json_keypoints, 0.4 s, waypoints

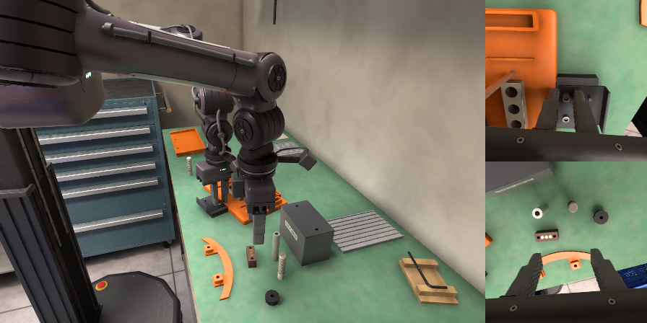R 475 -346 952, 0 0 -100, -8 -100 0, 59. L 426 -105 855, 0 0 -100, -93 -37 0, 17. Base. Camera 373 -787 1329, 15 87 -46, 99 -17 0
{"right": {"points": [474.6, -345.6, 1072.0, 477.9, -305.9, 952.1, 471.9, -385.1, 952.0]}, "left": {"points": [425.7, -105.3, 974.7, 408.7, -112.0, 854.6, 443.4, -98.4, 854.7]}, "base": [0.0, 0.0, 0.000]}

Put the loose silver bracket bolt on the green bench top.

{"right": {"points": [474.4, -345.5, 1072.2, 477.7, -305.8, 952.3, 471.7, -385.0, 952.2]}, "left": {"points": [425.1, -104.9, 974.5, 409.1, -95.8, 854.4, 441.9, -113.7, 854.5]}}
